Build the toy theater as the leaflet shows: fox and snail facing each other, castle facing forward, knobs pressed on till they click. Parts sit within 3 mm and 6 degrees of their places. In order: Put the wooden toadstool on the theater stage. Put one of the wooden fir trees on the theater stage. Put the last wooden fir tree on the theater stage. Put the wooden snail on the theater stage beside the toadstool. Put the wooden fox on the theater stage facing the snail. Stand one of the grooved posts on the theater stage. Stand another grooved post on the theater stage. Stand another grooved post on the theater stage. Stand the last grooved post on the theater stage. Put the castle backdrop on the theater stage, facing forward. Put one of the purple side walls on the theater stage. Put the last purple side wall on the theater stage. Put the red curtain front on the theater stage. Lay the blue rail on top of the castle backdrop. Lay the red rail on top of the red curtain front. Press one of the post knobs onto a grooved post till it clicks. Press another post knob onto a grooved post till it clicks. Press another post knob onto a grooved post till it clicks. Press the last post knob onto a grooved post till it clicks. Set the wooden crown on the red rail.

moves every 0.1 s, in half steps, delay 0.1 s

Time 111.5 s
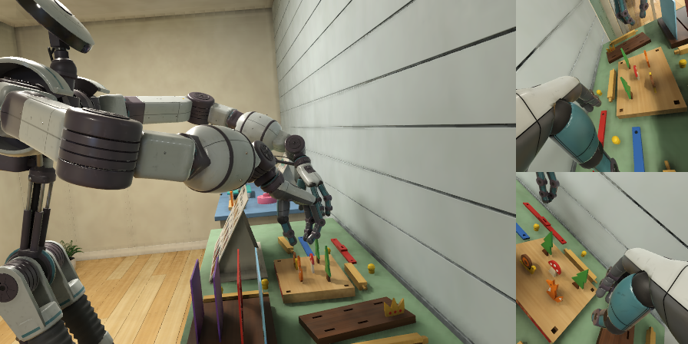C507 R522577517502600500593498537023t522536653i530579655m506579655e437505411 L544581621500600500453500589119t521514652i530370654m506370654e441478683

R501482450500484502500
R501488464500488502500
R500496482
hold
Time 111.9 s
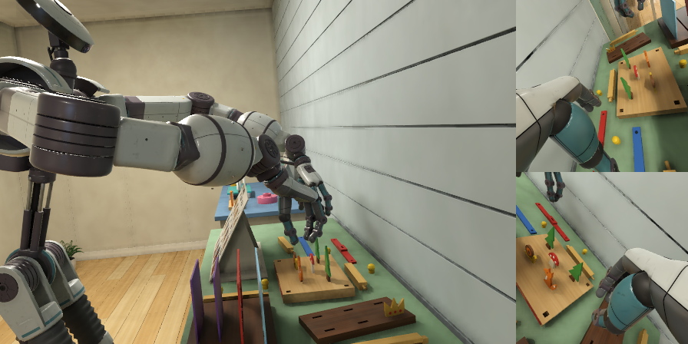C507 R522574508501600500589499546023t522536653i530579655m506579655e431499404 L544581621500600500453500589119t521514652i530370654m506370654e441478683

hold
hold
hold
R502498500500500498500
R512498498502500496500
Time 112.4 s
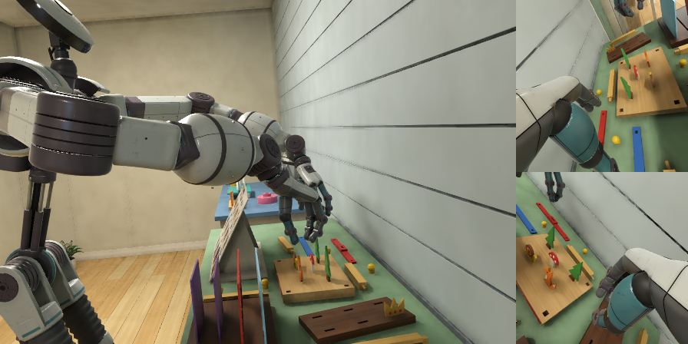C507 R522574508501600500589500546023t522536653i530579655m506579655e431498404 L544581621500600500453500589119t521514652i530370654m506370654e441478683

R526498495502500492500e502496500
R540498491502500486500e504492500
R552494489501498480500e504490500
R562492484503496476500e502492500
